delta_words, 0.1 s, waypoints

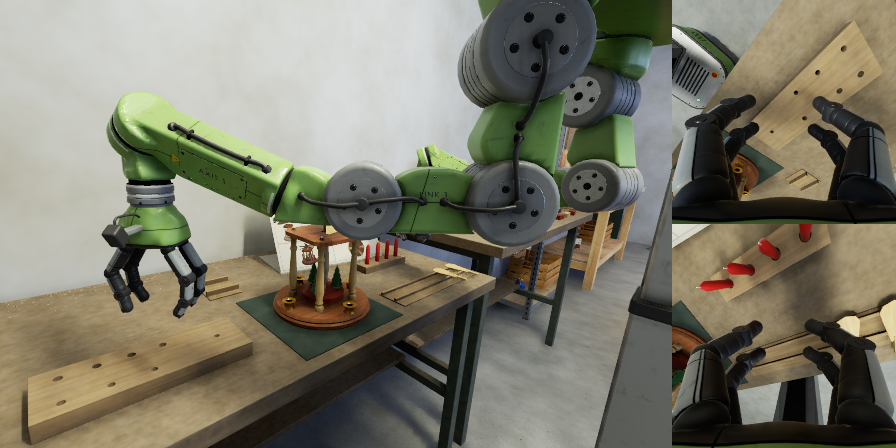R 254 270 1052, -15 99 -5, 94 16 30, 46, tips 18 -31 146, 18 31 147, -18 31 146, -18 -31 146. L -256 239 472, 0 100 0, -100 0 9, 63, tips 19 39 146, 18 -39 147, -18 -39 147, -18 38 146. Base. Camera 1160, 1 22 97, 100 -5 0

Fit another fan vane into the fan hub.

R right 81 down 54 away 9 tipaway 3 ccw 18 tipright 6 close 1t500500500i500499500m500500500r500500500 L down 1 tipaway 0 close 1t500500500i500500500m500500500r500500500 B500500500
